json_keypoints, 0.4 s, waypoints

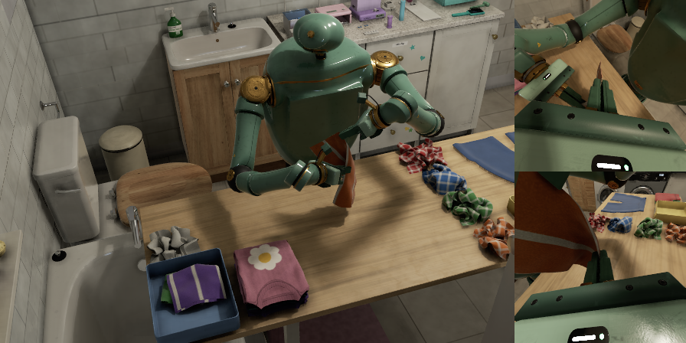R 466 -48 198, -36 85 -38, 88 45 15, 2. L 428 -41 304, -50 -59 -63, -73 68 -5, 2. Base. Camera 1690 -587 1243, -77 16 -62, 26 96 -7
{"right": {"points": [509.6, -149.7, 243.3, 456.1, -52.7, 195.9, 475.8, -42.7, 199.3]}, "left": {"points": [488.6, 30.1, 379.5, 419.9, -33.3, 303.5, 436.2, -48.4, 304.6]}, "base": [0.0, 0.0, 0.000]}

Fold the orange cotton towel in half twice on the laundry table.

{"right": {"points": [513.0, -147.3, 247.1, 459.4, -51.0, 198.2, 479.8, -39.6, 204.3]}, "left": {"points": [489.2, 25.0, 376.7, 419.8, -37.7, 300.7, 437.5, -54.2, 301.9]}, "base": [0.1, 0.0, 0.000]}
